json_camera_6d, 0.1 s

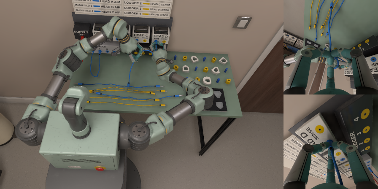R 89 -309 1370, -14 -79 60, -88 38 29, 7, tips 0 -12 145, 9 6 146, -9 6 146. L -27 -199 1225, 37 50 78, -79 -27 55, 0, tips 0 9 134, 5 -5 133, -7 -5 133. Base. Camera 2035, 5 -53 -85
{"right": {"position": [0.089, -0.309, 1.370], "rotation": [0.460, 0.483, 0.745, -0.876, 0.382, 0.293], "gripper": 0.007, "thumb": [0.000, -0.012, 0.145], "index": [0.009, 0.006, 0.146], "middle": [-0.009, 0.006, 0.146]}, "left": {"position": [-0.027, -0.199, 1.225], "rotation": [-0.490, 0.822, -0.292, -0.787, -0.273, 0.553], "gripper": 0.000, "thumb": [0.000, 0.009, 0.134], "index": [0.005, -0.005, 0.133], "middle": [-0.007, -0.005, 0.133]}, "base": [0.000, 0.000, 0.000]}

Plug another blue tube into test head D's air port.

{"right": {"position": [0.089, -0.309, 1.370], "rotation": [0.460, 0.484, 0.745, -0.876, 0.381, 0.294], "gripper": 0.017, "thumb": [0.000, 0.009, 0.132], "index": [-0.019, -0.011, 0.123], "middle": [0.017, -0.011, 0.124]}, "left": {"position": [-0.028, -0.195, 1.222], "rotation": [-0.490, 0.821, -0.293, -0.787, -0.273, 0.553], "gripper": 0.008, "thumb": [0.000, -0.008, 0.120], "index": [-0.013, 0.007, 0.114], "middle": [0.013, 0.008, 0.113]}, "base": [0.000, 0.000, 0.000]}
